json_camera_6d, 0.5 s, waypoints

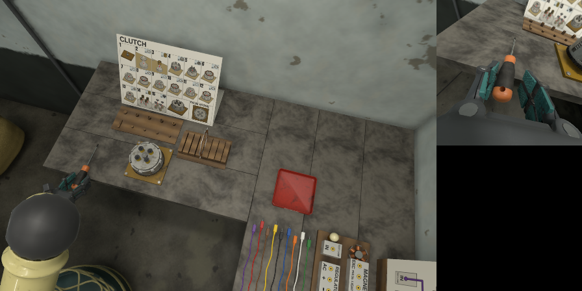R -536 139 1087, 21 -50 84, 97 22 -11, 50. Base. Camera 1071, 0 -40 -91
{"arm": {"position": [-0.536, 0.139, 1.087], "rotation": [0.130, -0.836, -0.533, 0.969, 0.221, -0.109], "gripper": 0.050}, "base": [0.000, 0.000, 0.000]}

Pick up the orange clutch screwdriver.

{"arm": {"position": [-0.536, 0.141, 1.097], "rotation": [0.005, -0.445, -0.895, 0.969, 0.225, -0.106], "gripper": 0.050}, "base": [0.000, 0.000, 0.000]}
